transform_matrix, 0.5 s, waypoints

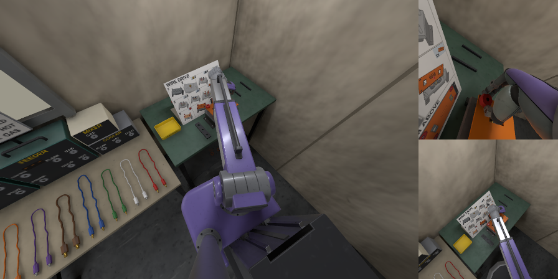R 649 -340 125, 0 0 -100, -6 -100 0, 17, tips 4 31 120, 25 61 123, 6 65 123, -8 28 66, -17 31 57. Base. Camera 17 138 827, 45 -23 -86, -46 -89 0
matrix: 0.998 -0.062 0.002 0.649 -0.062 -0.998 -0.004 -0.340 0.002 0.004 -1.000 0.125; gripper: 0.017; thumb: 0.004 0.031 0.120; index: 0.025 0.061 0.123; middle: 0.006 0.065 0.123; ring: -0.008 0.028 0.066; little: -0.017 0.031 0.057
base: 0.000 0.000 0.000

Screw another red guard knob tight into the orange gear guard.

matrix: 1.000 0.031 0.000 0.647 0.031 -1.000 -0.002 -0.339 -0.001 0.002 -1.000 0.127; gripper: 0.019; thumb: 0.008 0.029 0.121; index: 0.025 0.063 0.123; middle: 0.005 0.065 0.123; little: -0.016 0.031 0.057
